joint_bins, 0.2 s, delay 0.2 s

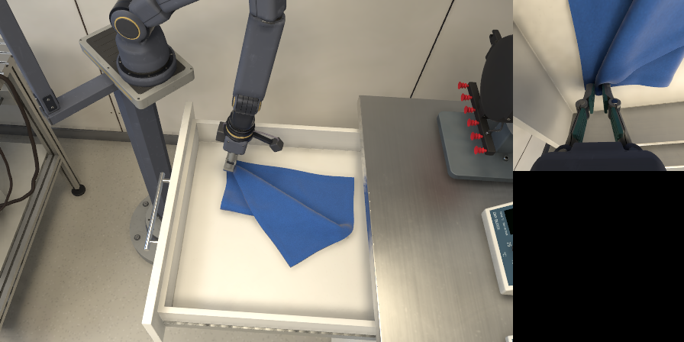R joints -34 51 -17 136 -113 -10 96, 331 55 798, -12 -12 -98, 62 -78 2, 13. Camera 843 -337 1725, -40 38 -83, 66 75 2

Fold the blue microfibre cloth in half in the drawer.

127 127 127 128 127 127 129 64
